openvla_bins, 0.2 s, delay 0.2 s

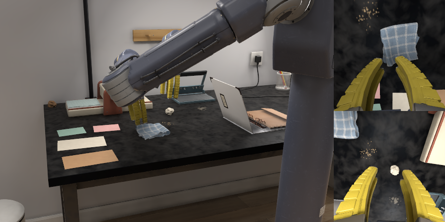R 9 -70 1538, -9 96 26, -38 -28 88, 61. L -111 39 1369, 14 92 36, 38 28 -88, 31. Camera 1256, 0 -95 -30

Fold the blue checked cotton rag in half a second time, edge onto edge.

128 128 128 128 128 128 139 131 137 132 126 126 134 79
